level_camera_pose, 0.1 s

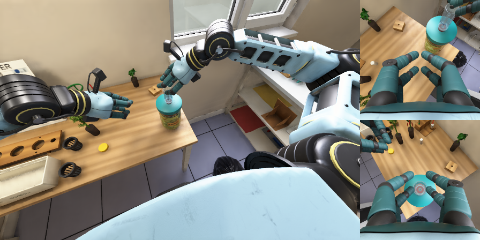R -53 303 351, -67 73 14, 20 0 98, 22, tips 19 -19 131, 19 19 131, -19 20 131, -19 -20 131. L -188 325 271, 35 74 57, 86 -1 -52, 4, tips 19 10 132, 19 -10 131, -19 -10 131, -19 10 131. Base. Camera 560, 0 84 55, 100 0 0
R487576338433573514520500598022t500500500i500500500m500500500r500500500 L453581318535574557586499448004t500500500i500500500m500500500r500500500 B500500500

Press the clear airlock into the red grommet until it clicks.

R487577338433573514520500598022i500500501m500499500r500501500 L453581318535574557586499448003t500500499i500499500
